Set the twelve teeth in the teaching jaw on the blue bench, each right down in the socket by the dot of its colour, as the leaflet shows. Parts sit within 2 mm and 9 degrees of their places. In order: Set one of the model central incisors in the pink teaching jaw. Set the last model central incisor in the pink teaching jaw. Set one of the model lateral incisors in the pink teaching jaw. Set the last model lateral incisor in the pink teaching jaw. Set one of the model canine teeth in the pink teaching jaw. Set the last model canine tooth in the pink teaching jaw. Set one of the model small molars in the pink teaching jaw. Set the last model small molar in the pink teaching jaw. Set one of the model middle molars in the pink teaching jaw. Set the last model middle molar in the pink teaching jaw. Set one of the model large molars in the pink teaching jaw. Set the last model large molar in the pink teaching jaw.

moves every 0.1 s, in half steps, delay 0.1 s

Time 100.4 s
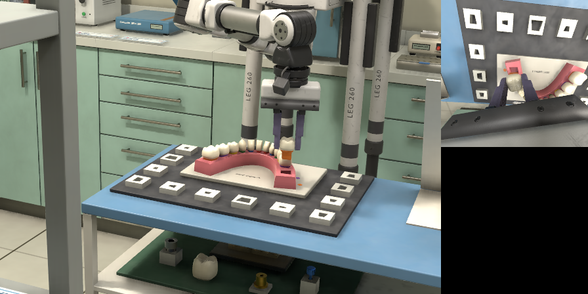C519 R538619592500600500400500508029e489564668

R500520500
R500528500
R500530500
R500530500
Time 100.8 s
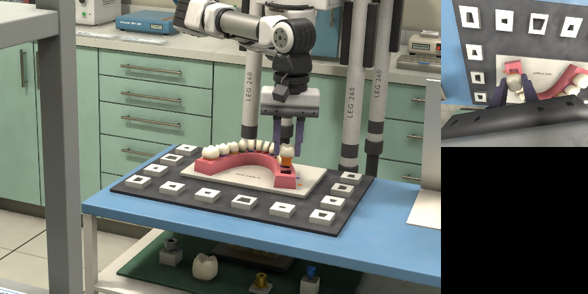C519 R538624592500600500400500508029e489566668

R500528500
R500524500
R500520500
R498516499
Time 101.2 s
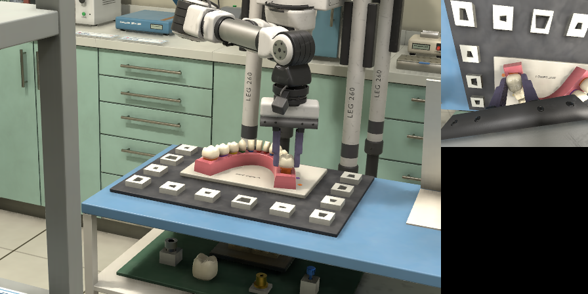C519 R538628592500600500400501508029e488568667

R498512499
hold
hold
R500502500499500502515
R500502500499500502512
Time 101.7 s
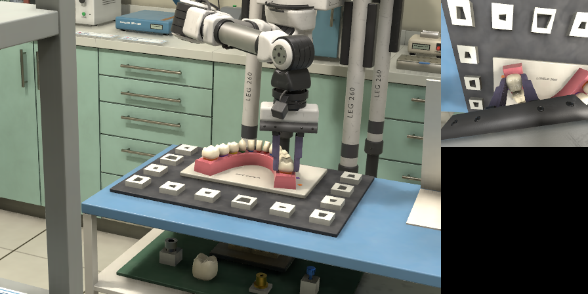C519 R538630592501600500400501508029e488569667

hold
R500502500
hold
hold
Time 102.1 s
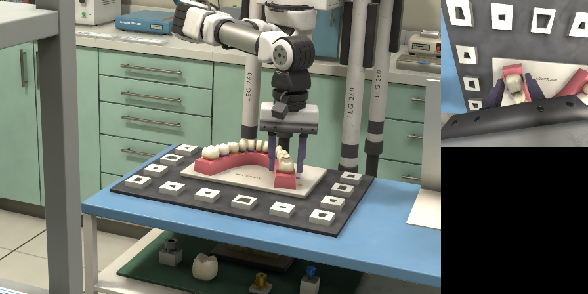C519 R538630592500600499400500508044e488569667

hold
hold
R500486500
R499468502
R498444508
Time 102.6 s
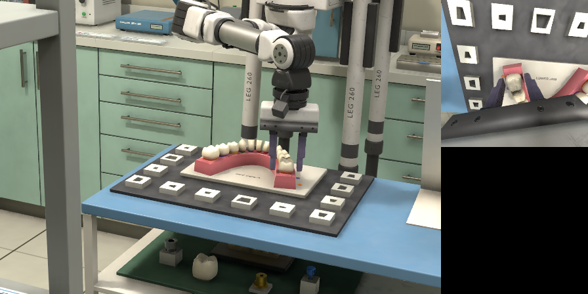C519 R538629592500600499400500508041e488569667

R497428521500500500540
R496416540501500498540
R492414556500500500540
R491422564502498501540e477464547
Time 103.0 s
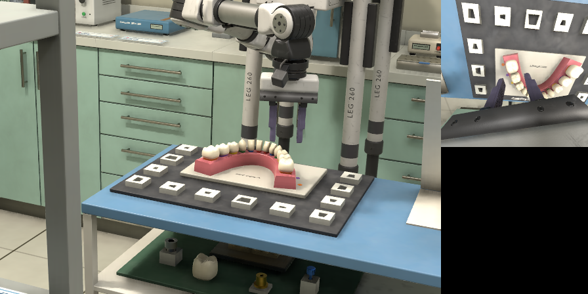C519 R537612599500600499400500508042e486559674

R490434562502498501540
R492452547503500499533
R496468531
R499484515
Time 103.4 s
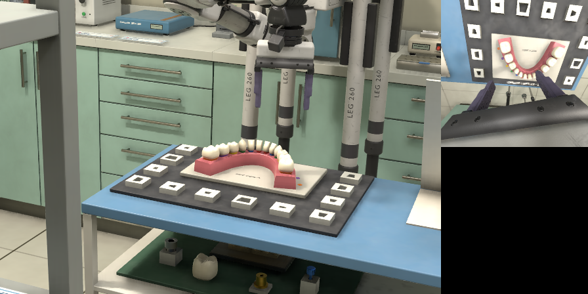C519 R535602608500600500400500508090e483555680

hold
hold
hold
hold
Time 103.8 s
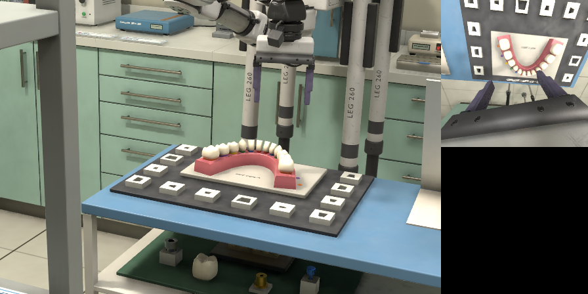C519 R535600609500600500400500508090e483554681

hold
hold
hold
hold
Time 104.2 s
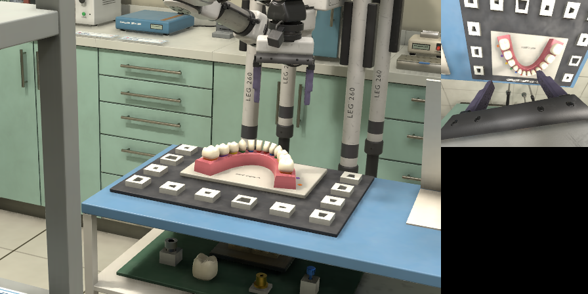C519 R535600609500600500400500508090e483554681

hold
hold
hold
hold
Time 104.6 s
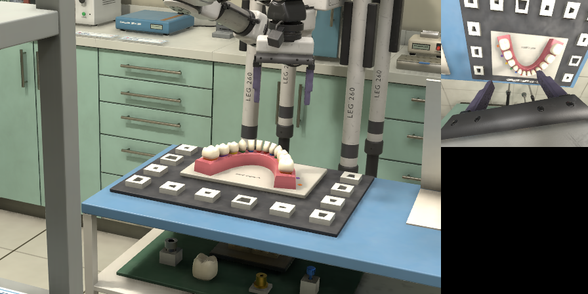C519 R535600609500600500400500508090e483554681

done
